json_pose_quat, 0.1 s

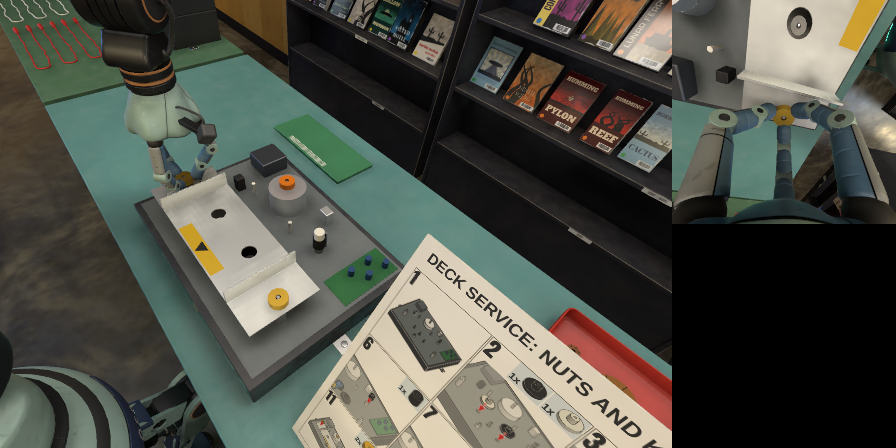R 278 176 911, 0 0 -100, -95 32 0, 20, tips 0 -19 145, 16 9 145, -15 9 145. Base. Camera 138 -286 1295, 49 45 -75, 72 -69 6
{"arm": {"position": [0.278, 0.176, 0.911], "rotation": [0.001, 0.583, -0.813, 0.001], "gripper": 0.020, "thumb": [0.000, -0.019, 0.145], "index": [0.016, 0.009, 0.145], "middle": [-0.015, 0.009, 0.145]}, "base": [0.000, 0.000, 0.000]}

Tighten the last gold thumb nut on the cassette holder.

{"arm": {"rotation": [0.001, 0.513, -0.858, 0.001], "gripper": 0.005, "thumb": [0.000, -0.013, 0.143], "index": [0.007, 0.004, 0.141], "middle": [-0.007, 0.004, 0.142]}}
